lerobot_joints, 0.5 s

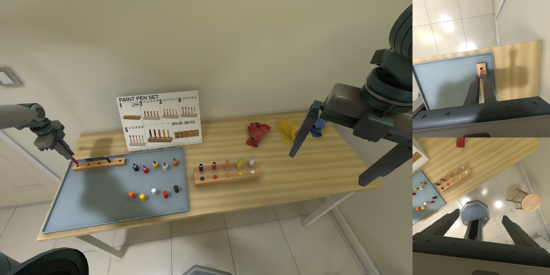R joints 100 47 -73 137 -67 101 -66, 393 -198 488, -1 0 -100, -34 -94 0, 128. L joints 80 71 -118 60 108 -56 -86, 506 744 125, 0 0 -100, 94 34 0, 11. Torso joints 892. Base. Camera 132 17 815, 65 12 -75, 19 -98 0
{"right_j1.pos": 100.4, "right_j2.pos": 46.6, "right_j3.pos": -73.5, "right_j4.pos": 137.0, "right_j5.pos": -67.1, "right_j6.pos": 100.8, "right_j7.pos": -66.4, "right_grip.pos": 100, "left_j1.pos": 80.5, "left_j2.pos": 70.6, "left_j3.pos": -118.5, "left_j4.pos": 59.6, "left_j5.pos": 108.0, "left_j6.pos": -56.2, "left_j7.pos": -85.9, "left_grip.pos": 8, "t1.pos": 891.5, "forward.pos": 0.0, "left.pos": 0.0, "turn_left.pos": 0.0}

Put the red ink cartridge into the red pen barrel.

{"right_j1.pos": 100.4, "right_j2.pos": 46.6, "right_j3.pos": -73.5, "right_j4.pos": 136.9, "right_j5.pos": -67.1, "right_j6.pos": 100.8, "right_j7.pos": -66.4, "right_grip.pos": 100, "left_j1.pos": 91.4, "left_j2.pos": 70.7, "left_j3.pos": -123.1, "left_j4.pos": 85.6, "left_j5.pos": 93.2, "left_j6.pos": -58.3, "left_j7.pos": -56.5, "left_grip.pos": 0, "t1.pos": 891.4, "forward.pos": 0.0, "left.pos": -0.1, "turn_left.pos": 0.0}
